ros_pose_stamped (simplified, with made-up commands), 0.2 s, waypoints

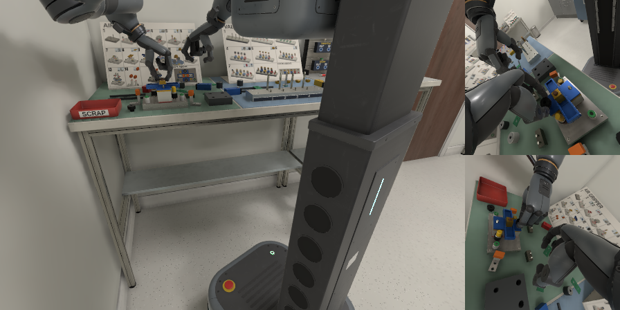R 511 -28 987, 1 1 -100, 89 46 1, 21, tips 17 21 108, 26 72 109, 6 44 75, -13 40 67. L 557 103 944, -1 1 -100, 46 89 0, 7, tips 14 -31 123, 25 -66 124, 6 -44 72, -13 -40 64. Base. Camera -278 454 1104, 68 -55 -48, -63 -78 1
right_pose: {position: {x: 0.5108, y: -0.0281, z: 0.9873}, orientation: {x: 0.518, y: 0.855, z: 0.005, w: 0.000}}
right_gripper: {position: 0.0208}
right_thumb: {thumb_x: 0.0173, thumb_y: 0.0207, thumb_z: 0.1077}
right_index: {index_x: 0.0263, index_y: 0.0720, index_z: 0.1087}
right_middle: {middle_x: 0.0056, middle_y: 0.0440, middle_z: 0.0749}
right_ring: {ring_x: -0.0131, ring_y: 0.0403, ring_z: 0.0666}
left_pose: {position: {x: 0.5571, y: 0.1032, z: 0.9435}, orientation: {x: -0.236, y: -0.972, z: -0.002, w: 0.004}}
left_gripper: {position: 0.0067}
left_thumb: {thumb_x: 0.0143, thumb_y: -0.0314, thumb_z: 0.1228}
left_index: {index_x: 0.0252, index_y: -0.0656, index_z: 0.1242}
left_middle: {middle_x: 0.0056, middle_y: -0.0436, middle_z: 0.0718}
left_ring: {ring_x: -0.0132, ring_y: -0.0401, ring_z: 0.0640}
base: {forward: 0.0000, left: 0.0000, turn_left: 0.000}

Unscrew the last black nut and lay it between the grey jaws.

right_pose: {position: {x: 0.5107, y: -0.0286, z: 0.9871}, orientation: {x: 0.518, y: 0.855, z: 0.005, w: 0.001}}
right_gripper: {position: 0.0204}
right_thumb: {thumb_x: 0.0173, thumb_y: 0.0212, thumb_z: 0.1078}
right_index: {index_x: 0.0260, index_y: 0.0721, index_z: 0.1087}
right_middle: {middle_x: 0.0056, middle_y: 0.0440, middle_z: 0.0750}
right_ring: {ring_x: -0.0131, ring_y: 0.0403, ring_z: 0.0667}
left_pose: {position: {x: 0.5567, y: 0.1048, z: 0.9448}, orientation: {x: -0.007, y: -1.000, z: 0.000, w: 0.004}}
left_gripper: {position: 0.0000}
left_thumb: {thumb_x: 0.0177, thumb_y: -0.0437, thumb_z: 0.1191}
left_index: {index_x: 0.0242, index_y: -0.0525, index_z: 0.1205}
left_middle: {middle_x: 0.0056, middle_y: -0.0437, middle_z: 0.0695}
left_ring: {ring_x: -0.0131, ring_y: -0.0401, ring_z: 0.0617}
